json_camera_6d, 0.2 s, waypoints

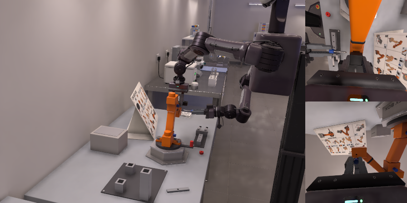R 243 61 1673, -96 2 29, -28 27 -92, 15. L 150 6 1688, -3 94 34, -96 -12 25, 35. Base. Camera 1525, 4 -96 -29
{"right": {"position": [0.243, 0.061, 1.673], "rotation": [0.095, 0.963, 0.251, -0.278, 0.268, -0.922], "gripper": 0.015}, "left": {"position": [0.150, 0.006, 1.688], "rotation": [-0.276, 0.317, -0.908, -0.961, -0.117, 0.251], "gripper": 0.035}, "base": [0.000, 0.000, 0.000]}

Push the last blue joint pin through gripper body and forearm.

{"right": {"position": [0.242, 0.062, 1.673], "rotation": [0.095, 0.963, 0.251, -0.278, 0.268, -0.922], "gripper": 0.000}, "left": {"position": [0.149, 0.010, 1.690], "rotation": [-0.281, 0.323, -0.904, -0.959, -0.118, 0.256], "gripper": 0.000}, "base": [0.000, 0.000, 0.000]}
